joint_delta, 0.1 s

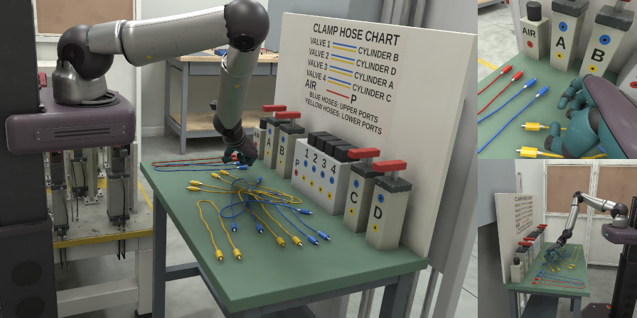R joints 41 76 44 111 -6 -20 -23, 520 118 916, -4 51 -86, 100 7 0, 11, tips 17 28 106, 18 66 108, 6 44 74, -10 40 66, -21 39 60. Torso joints 846. Base. Camera -162 -1027 1393, 49 81 -33, 86 -50 7

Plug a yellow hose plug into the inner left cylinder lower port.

R483556520432422618458499t500500500i500500500m499500500r500500500l500500500 B500500500
